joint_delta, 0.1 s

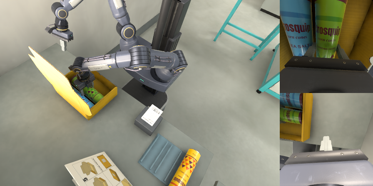R joints 28 7 7 104 -13 50 -32, 427 -383 162, 25 6 -97, 25 -97 0, 0. L joints -28 67 19 65 -36 68 -34, 495 -129 40, 0 0 -100, -100 1 0, 66. Torso joints 437. Base. Camera 785 397 927, -47 -26 -84, -62 78 11

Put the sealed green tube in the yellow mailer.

L502508499482501508491490 B500500500
